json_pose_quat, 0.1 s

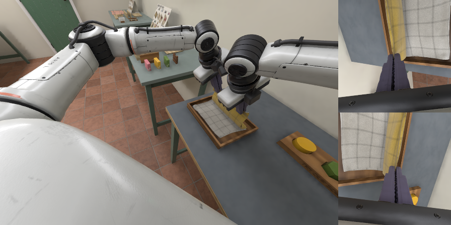R 523 -64 118, 41 -32 -86, 68 -52 52, 2. L 608 43 118, 42 -32 -85, -68 52 -52, 2. Base. Camera 138 37 443, 56 31 -76, 48 -88 0
{"right": {"position": [0.523, -0.064, 0.118], "rotation": [0.241, 0.863, 0.427, 0.118], "gripper": 0.002}, "left": {"position": [0.608, 0.043, 0.118], "rotation": [0.121, -0.426, 0.863, -0.243], "gripper": 0.002}, "base": [0.000, 0.000, 0.000]}

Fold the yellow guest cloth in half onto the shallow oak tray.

{"right": {"position": [0.518, -0.060, 0.112], "rotation": [0.245, 0.863, 0.426, 0.122], "gripper": 0.000}, "left": {"position": [0.602, 0.048, 0.111], "rotation": [0.121, -0.426, 0.862, -0.247], "gripper": 0.000}}
